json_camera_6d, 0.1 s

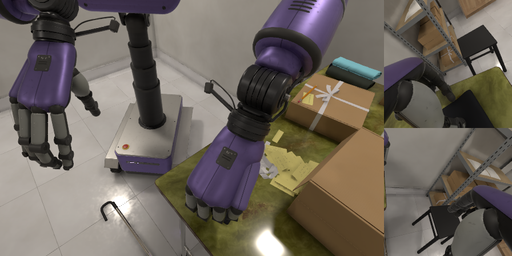R -317 15 604, -1 71 71, -8 70 -71, 168, tips 26 -19 216, 37 182 218, 7 183 219, -22 184 213, -49 181 180. L 49 198 594, 4 65 76, 58 -63 51, 32, tips 35 -35 218, 37 -110 220, 11 -76 130, -17 -71 116, -37 -68 104. Camera 1355, 1 -71 -71
{"right": {"position": [-0.317, 0.015, 0.604], "rotation": [0.996, 0.068, -0.052, -0.085, 0.703, -0.706], "gripper": 0.168, "thumb": [0.026, -0.019, 0.216], "index": [0.037, 0.182, 0.218], "middle": [0.007, 0.183, 0.219], "ring": [-0.022, 0.184, 0.213], "little": [-0.049, 0.181, 0.180]}, "left": {"position": [0.049, 0.198, 0.594], "rotation": [-0.812, -0.423, 0.401, 0.582, -0.634, 0.510], "gripper": 0.032, "thumb": [0.035, -0.035, 0.218], "index": [0.037, -0.110, 0.220], "middle": [0.011, -0.076, 0.130], "ring": [-0.017, -0.071, 0.116], "little": [-0.037, -0.068, 0.104]}}

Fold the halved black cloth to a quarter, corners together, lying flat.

{"right": {"position": [-0.317, 0.015, 0.604], "rotation": [0.996, 0.068, -0.052, -0.085, 0.703, -0.706], "gripper": 0.168, "thumb": [0.026, -0.018, 0.216], "index": [0.037, 0.182, 0.218], "middle": [0.007, 0.183, 0.219], "ring": [-0.022, 0.184, 0.213], "little": [-0.049, 0.181, 0.180]}, "left": {"position": [0.049, 0.204, 0.600], "rotation": [-0.813, -0.419, 0.404, 0.581, -0.628, 0.518], "gripper": 0.032, "thumb": [0.035, -0.034, 0.219], "index": [0.037, -0.111, 0.220], "middle": [0.011, -0.076, 0.130], "ring": [-0.017, -0.071, 0.117], "little": [-0.037, -0.068, 0.104]}}
